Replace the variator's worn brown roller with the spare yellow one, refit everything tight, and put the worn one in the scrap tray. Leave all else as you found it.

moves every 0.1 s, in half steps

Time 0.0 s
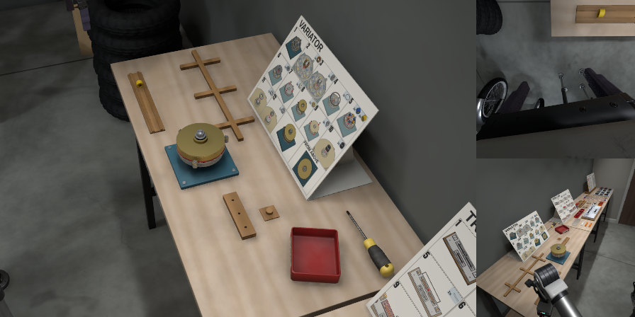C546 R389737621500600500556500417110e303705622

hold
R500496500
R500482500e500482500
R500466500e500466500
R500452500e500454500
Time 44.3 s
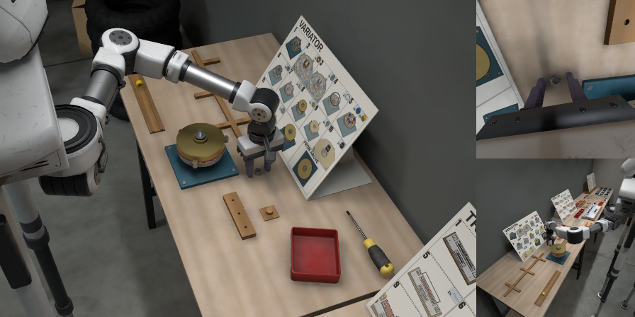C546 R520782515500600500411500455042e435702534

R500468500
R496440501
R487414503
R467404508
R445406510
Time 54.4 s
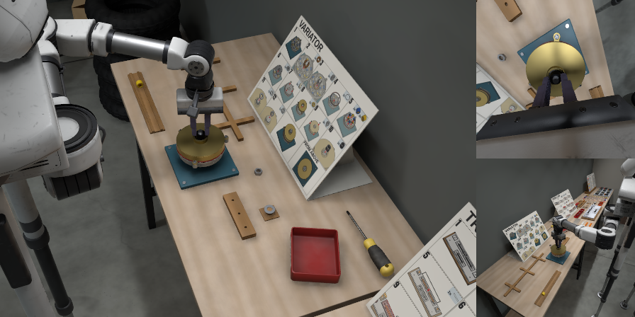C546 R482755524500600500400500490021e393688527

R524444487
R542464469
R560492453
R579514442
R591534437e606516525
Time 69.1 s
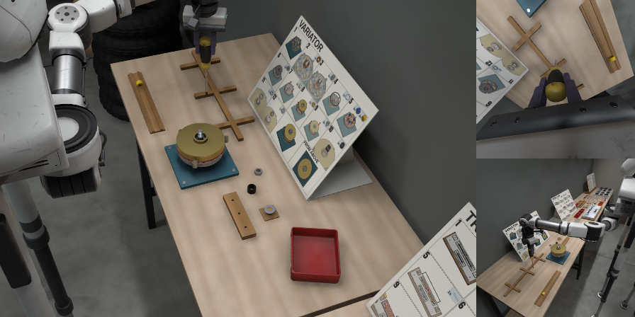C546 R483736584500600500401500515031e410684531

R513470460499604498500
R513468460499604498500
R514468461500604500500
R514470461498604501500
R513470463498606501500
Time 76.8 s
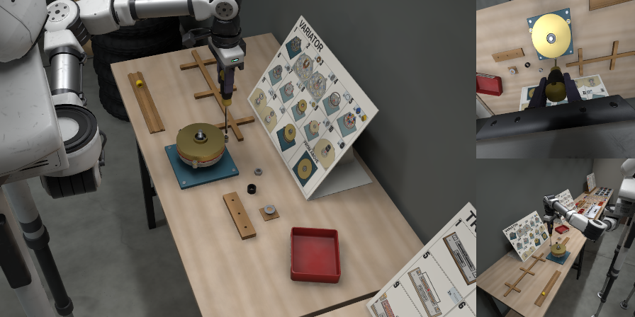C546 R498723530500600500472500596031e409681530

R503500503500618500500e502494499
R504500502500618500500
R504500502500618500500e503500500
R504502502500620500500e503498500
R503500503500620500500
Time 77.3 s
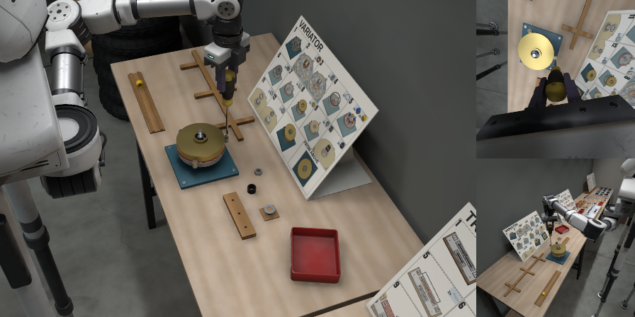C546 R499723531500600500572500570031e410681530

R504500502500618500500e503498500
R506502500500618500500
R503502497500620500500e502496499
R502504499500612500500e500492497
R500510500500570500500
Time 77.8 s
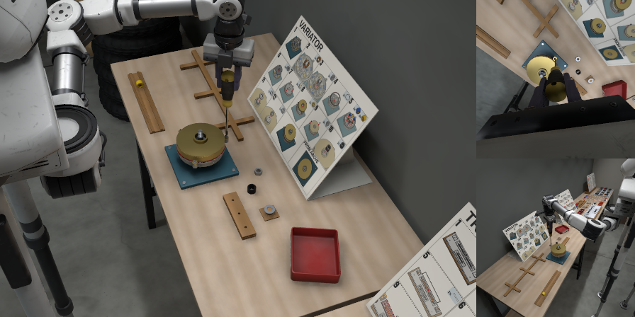C546 R500723531500600500595500470031e411682530

R500516500500526500500
R500514500
hold
hold
R500504500500452500500
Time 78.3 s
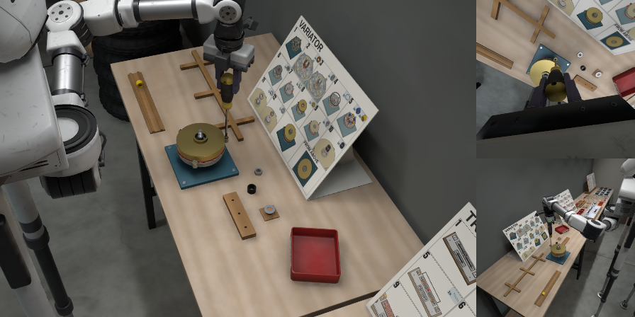C546 R500725531500600500591501459031e411683531

R497504500500404500500
R497504500499382498500
R497504500499378498500
R497504500499378498500e491460484
R497504500499378498500e493484492
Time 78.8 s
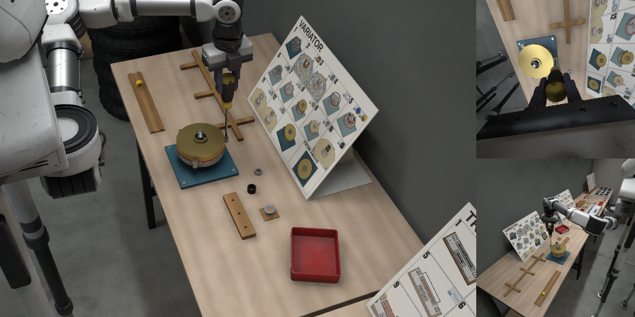C546 R499725531499600500584500554031e409674528

R499504498499380498500e495494497
R500504497499380498500e498510504
R500504497499378498500e496504501
R500506497499378498500e496504501
R502506499500378497500e497502500
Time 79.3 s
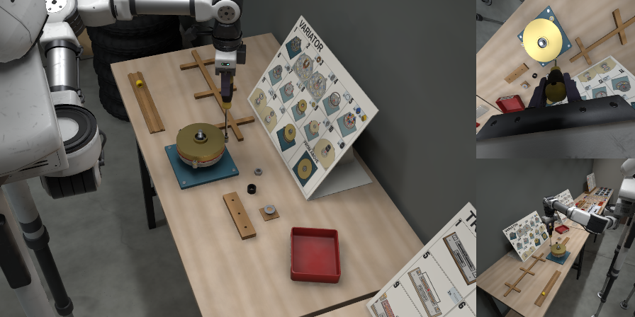C546 R498725531499600500491500600031e408673527

R503506497502380499500e497508503
R502506499502380499500e498506501
R503506500502378499500e496498498
R503506500502378499500e497502500
R503506500502378499500e498502501
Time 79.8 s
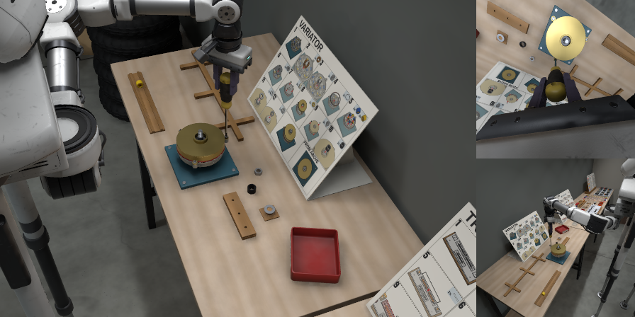C546 R498725530500600499408500539031e409674527

R503506500502378499500e500506503
R504506502502378499500
R504504502503380500500e504504502
R504504502503380500500
R505504503501378502500e503480492
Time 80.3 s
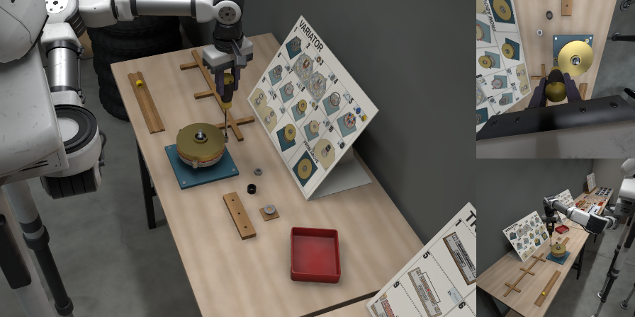C546 R499725529500600500423500436031e409673527

R504504502500386500500e502482493
R504492502503428500500e503504503
R503482500500480500500e504510505
R500484500500542500500e504518507
R497492497500590500500e502530511
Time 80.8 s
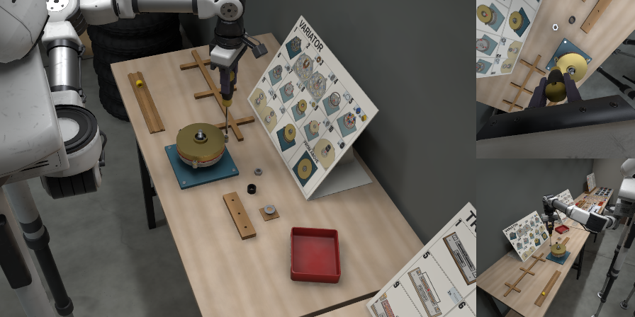C546 R500723530500600500454500411031e410673527

R497498497500614500500e502528511
R497500500500618500500
R496498501500618500500
R493498501500618500500
R494500502500618500500e498516504
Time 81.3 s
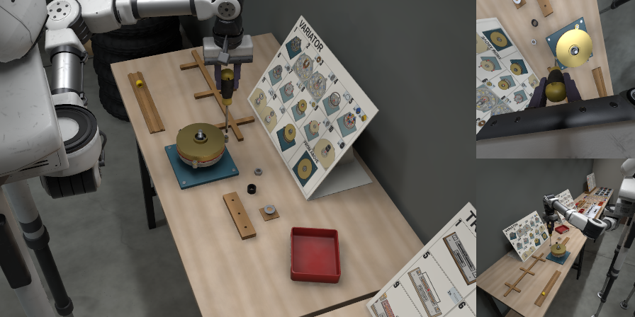C546 R498722530500600500400500497031e410681530

R497500503500620500500e494502500
R497500503500620500500e497502500
R497500503500618500500e496496498
R498500504500618500500e497500500
R500500503500620500500e497492497
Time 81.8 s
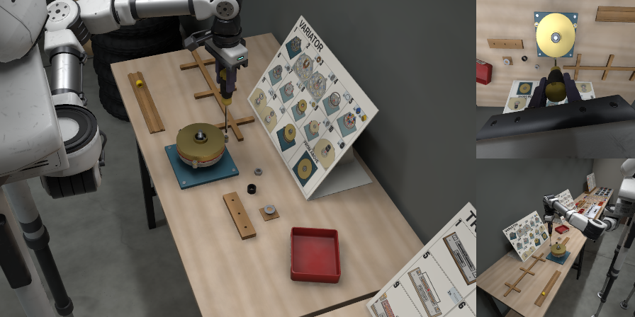C546 R498722531500600500451500587031e409682530

R503500503500620500500e500500500
R501498504500618500500e501504502
R503498503500618500500e500498500
R503500503500618500500
R503500500500620500500e503500500
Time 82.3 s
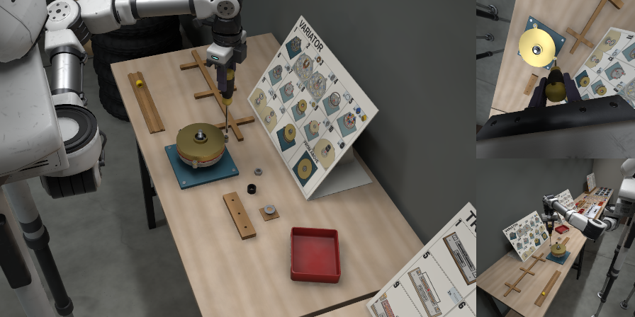C546 R498722531500600500555500584031e410682530

R504502502500620500500e503498500
R504502502500618500500e504494499
R504502499500618500500e504496499
R504502499500620500500
R503504497500612500500e503498500
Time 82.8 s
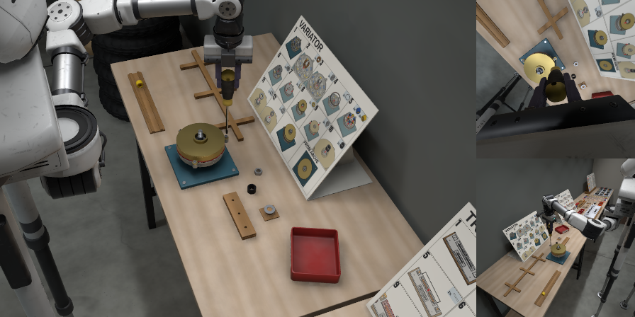C546 R500723531500600500599500490031e411682531

R502512499500570500500e499484496
R500516500501526502500
R500514500
hold
R500504500499500498500
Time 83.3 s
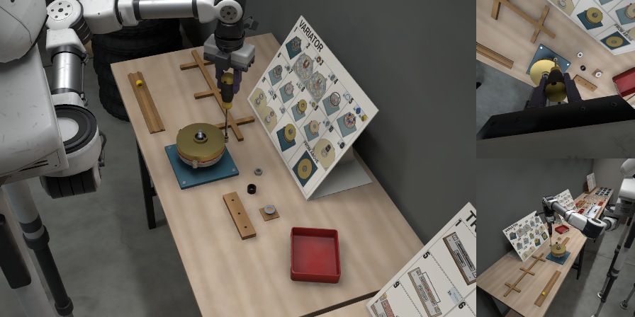C546 R500725531499600500591501459031e411681530

hold
R500504500500492500500
R500504500500452500500
R497504500500406500500
R497504500499384498500
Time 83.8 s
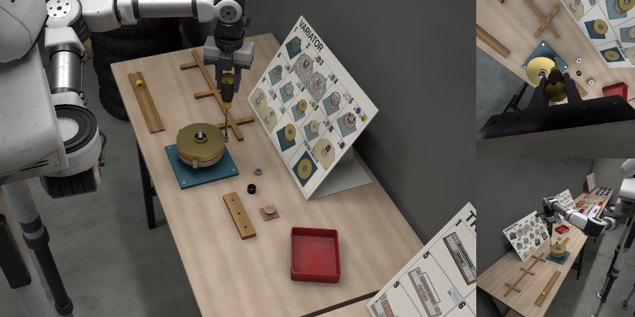C546 R499725531499600500600501491031e410678529

R497504500499380498500
R499506498499380498500e495486494
R499506498499378498500e495494497
R499506498499378498500e496500498
R499504498499378498500e494504500
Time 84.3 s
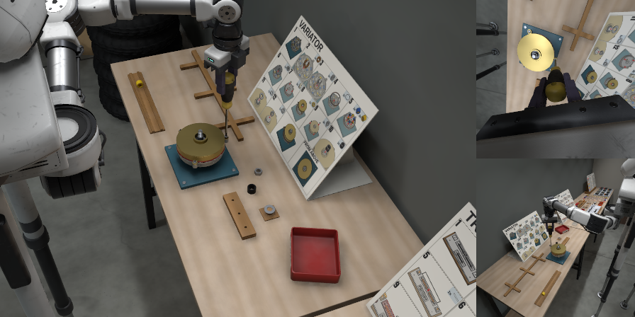C546 R498725531499600500563500578031e409673527

R500504497499380498500e497508503
R500504497500380497500e494506502
R502504496500378497500e496496498
R502504496500378497500e497504500
R503504497502378499500e497502500
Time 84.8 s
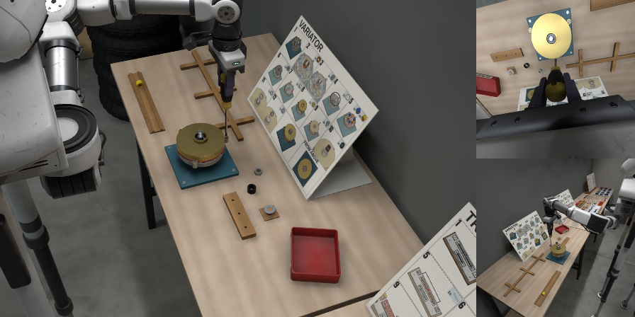C546 R498725530499600500450500587031e408673527

R503504497502380499500e498510504
R504504499500380497500e498502501
R504504499502378499500e500508503
R504504499502378499500
R504506499502378499500e501504502
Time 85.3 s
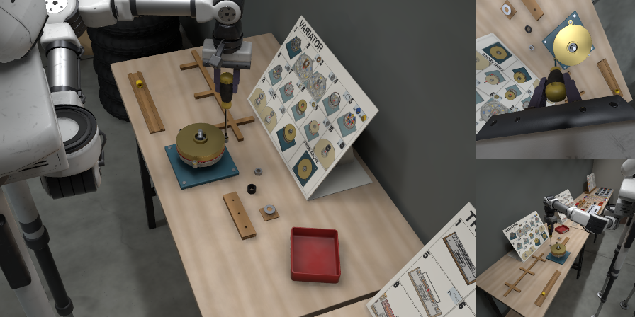C546 R498725529500600500400500496031e409673527

R504504502502378499500e500500500
R504504502502380499500e501502502
R503504503500380500500e500500500
R503502503500386500500
R504490502500426500500
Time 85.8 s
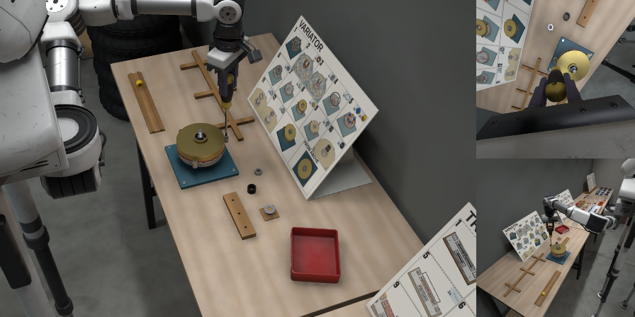C546 R499725530500600500456500410031e409672527

R503480500501480502500
R500482497500544500500
R497492497500592500500e499534514
R496500498500614500500
R496502501500618500500e499530511
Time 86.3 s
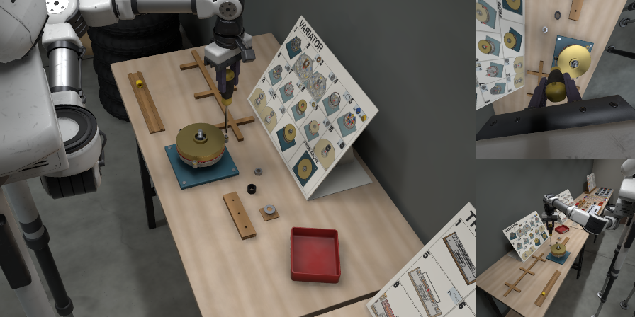C546 R499722529500600500422500438031e410675528

R496500501500618500500
R496498501500618500500
R496500501500618500500
R497502503500618500500e497510503
R498500501500618500500e497502500
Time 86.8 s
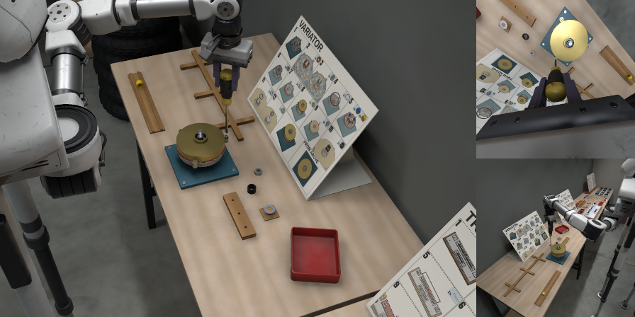C546 R498722530500600500408500540031e410682530

R497498503500620500500e496496498
R498500504500620500500e497500500
R498500504500618500500
R501500504500618500500e499496498
R504500505500618500500
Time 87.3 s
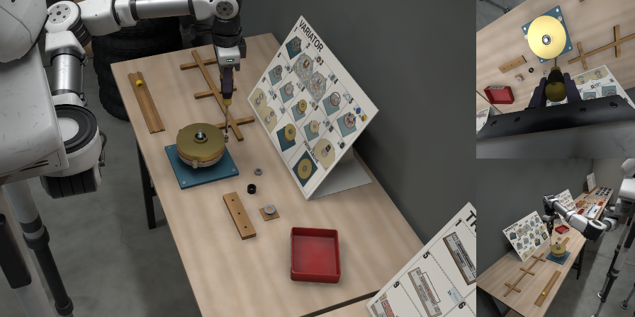C546 R498722531500600500493500600031e410682530

R503498503500618500500e500490497
R503500503500620500500e502496499
R503500503500620500500e505508503
R504502502500620500500e503500500
R503502500500618500500
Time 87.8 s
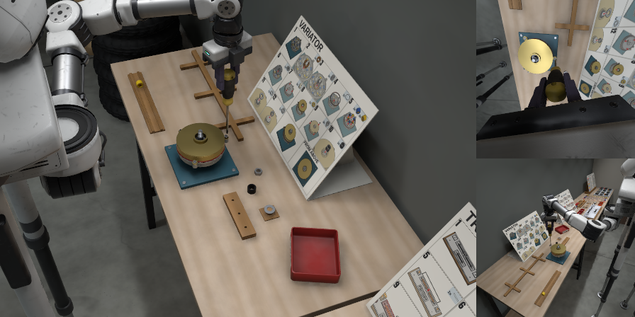C546 R499723532500600500585500552031e410682530

R502500499500618500500e503498500
R504502499500620500500e503496500
R504502499500612500500
R503510497500570500500
R500516500500526500500
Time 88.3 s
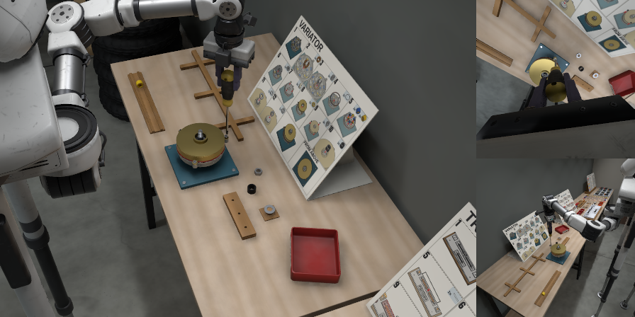C546 R500724531500600500592500461031e411684531

R497512500
R498504501500500500500
R500502500
hold
R500502500500492500500
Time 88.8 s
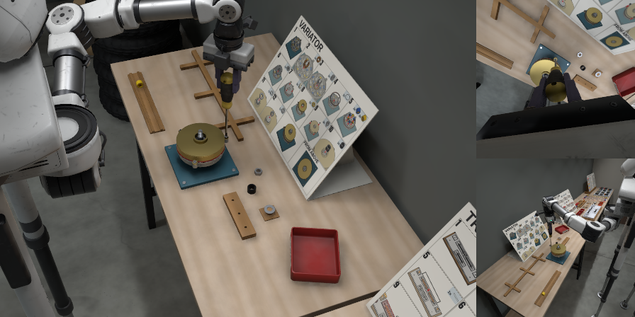C546 R500725531500600500591500459031e411685531

R500502500500452500500
R498502501500408500500
R497502500500386500500
R497502500500380500500
R499502498500380500500e493460485
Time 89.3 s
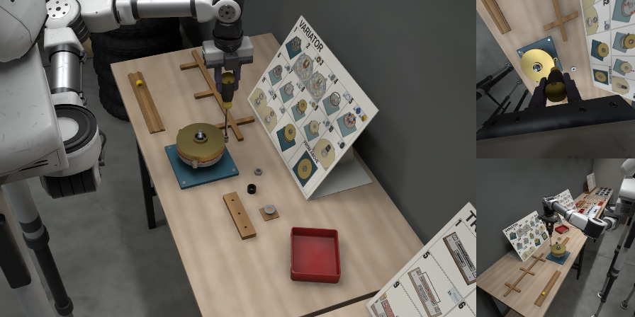C546 R499725531499600500594501535031e410678529

R499502498499382498500
R499502498499382498500e493484492
R499502498499382498500e495496497
R500502497499380498500e497508503
R500502497500380497500e496504501
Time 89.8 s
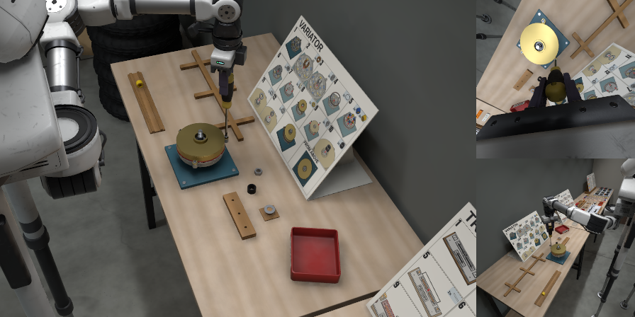C546 R498725531499600499523501597031e408674527

R502504496502382499500e497500500
R502504496502382499500e497502500
R503504497502380499500e498504501
R503504497500380497500e498506501
R503502497500382497500e498506501
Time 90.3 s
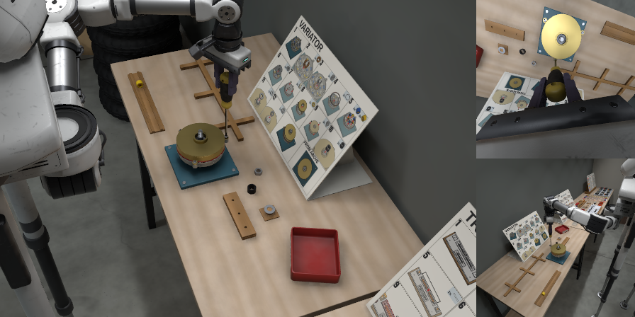C546 R498725530500600499418500557031e409673527

R503502497502382499500e498504501
R504504499502382499500e500492497
R504504499502380499500e501502502
R504504502502380499500e501502502
R504504502500382500500e504510505
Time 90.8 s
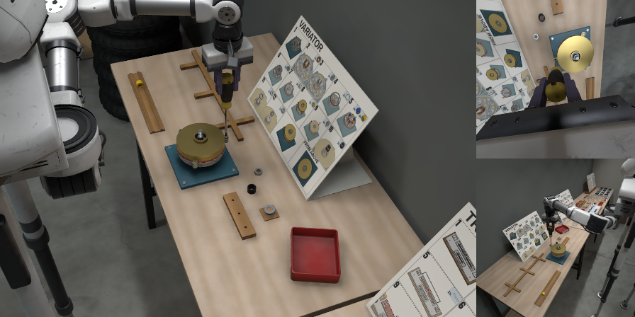C546 R499725529500600500412500453031e409673527

R504504502500382500500
R504502502500388500500e501478492
R501492502500428500500
R500482500500482500500
R500482497500546500500
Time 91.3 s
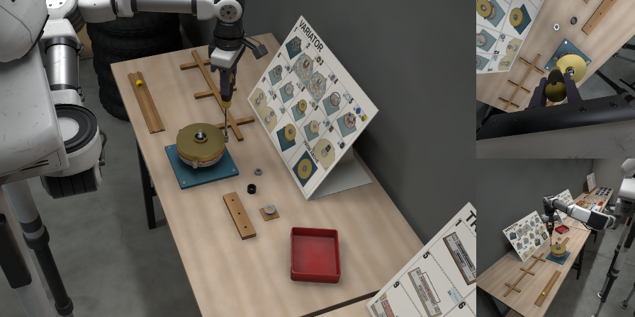C546 R500723529500600500465500406031e409670526

R499492498500592500500
R499498498500614500500
R497500500500618500500
R497498500500620500500e501528510
R496498501500618500500
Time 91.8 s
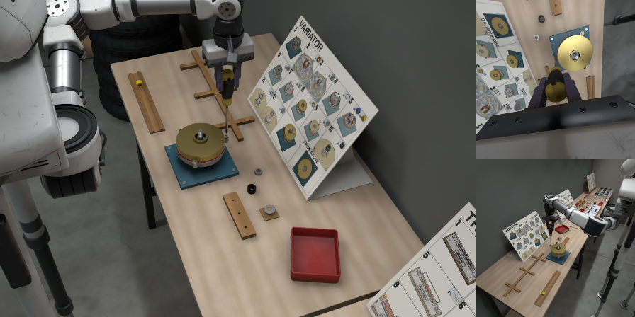C546 R499722529500600500403500476031e410678529

R494500502500618500500
R495502504500618500500e498516504
R498500504500618500500e497502500
R498498504500618500500e497502500
R500498503500620500500e497498500
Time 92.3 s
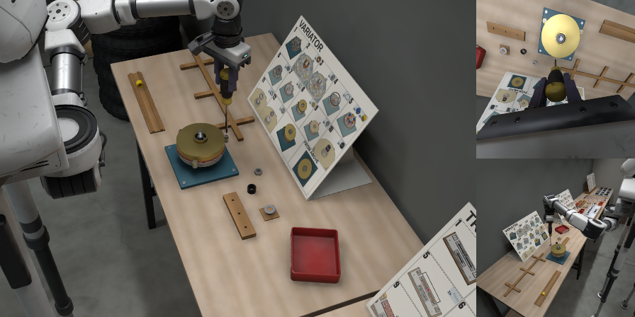C546 R498722530500600500433500575031e410681530

R501500504500620500500
R501500504500618500500e499494498
R501500504500618500500e499498498
R500498503500620500500e502496499
R503500503499620498500e500500500
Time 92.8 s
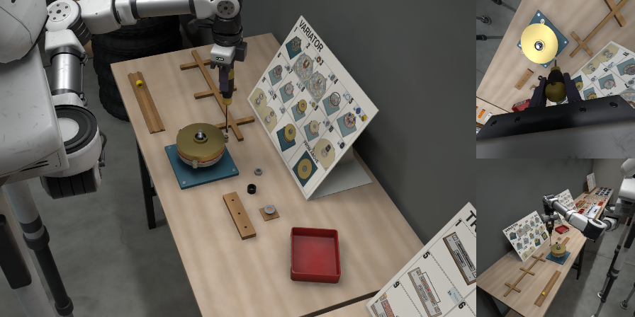C546 R498722531500600500536500593031e410681530

R503500503500618500500
R503502500500618500500e503500500
R504502499500620500500e503498500
R503502500500620500500e502494499
R503502497500618500500e503498500
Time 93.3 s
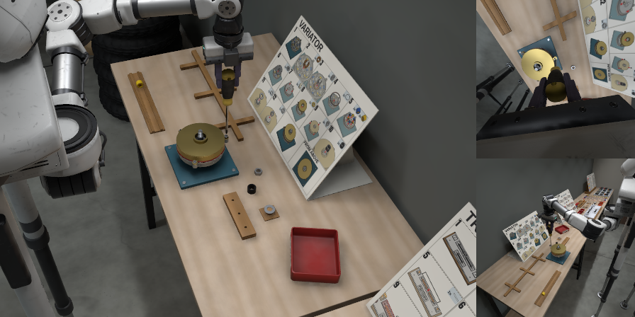C546 R499722531500600500599500511031e410681530

R503504497500610500500
R503510497500572500500
R504518499
hold
R502506499500500500500
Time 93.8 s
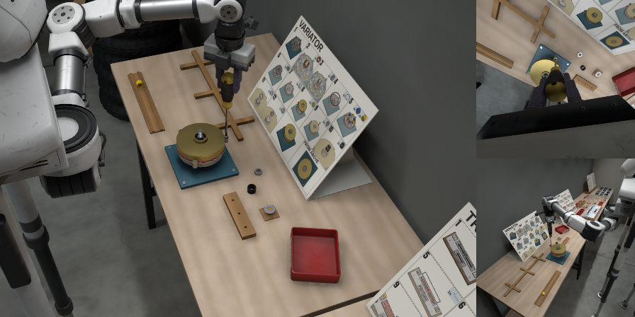C546 R500725531499600500591501459031e412684531

hold
hold
R498504501499450498500
R498504501499402498500
R497504500499382498500e487466488
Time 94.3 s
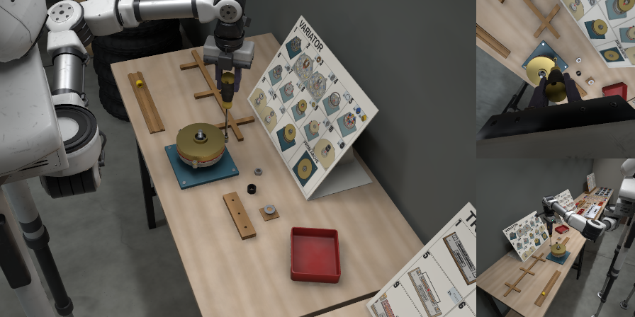C546 R500725531499600500600501491031e411682531

R496504498499380498500
R496504498499378498500
R497504500499378498500
R499504498499380498500e496490495
R499504498499380498500e496498498
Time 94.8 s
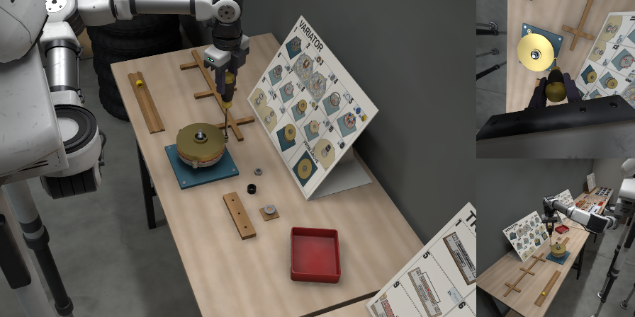C546 R498725531499600500554500584031e409673527

R499504498499378498500e497510503
R499504498499378498500
R500504497500378500500e496504501
R500504497502378499500e496502501
R500504497502380499500e497508503
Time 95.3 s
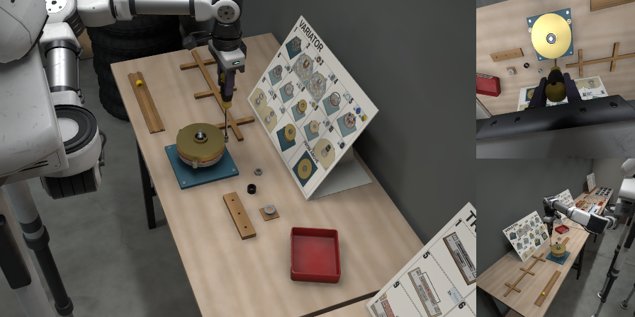C546 R498725530499600500450500587031e408673527

R502502499502380499500e497502500
R503502500502378499500e500500500
R503504500502378499500e500498500
R503502500502380499500e500500500
R504502499503380500500e501502502
